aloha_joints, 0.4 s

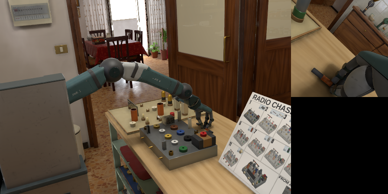R joints 91 62 59 22 0, 59 -754 836, 0 0 -100, -2 -100 0, 4, tips 15 37 124, 22 55 125, 4 57 125. Torso joints 582. Base. Camera -977 -51 1422, 88 -34 -32, -39 -92 -8
[1.592, 1.076, 1.034, 0.384, -0.002, 0.04, 0.015, 0.037, 0.124, 0.022, 0.055, 0.125, 0.004, 0.057, 0.125, 0.582, 0.000, 0.000, 0.000]

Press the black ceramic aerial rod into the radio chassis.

[1.591, 1.033, 1.040, 0.422, -0.001, 0.01, 0.016, 0.044, 0.122, 0.021, 0.052, 0.124, 0.004, 0.053, 0.124, 0.582, 0.000, 0.000, 0.000]
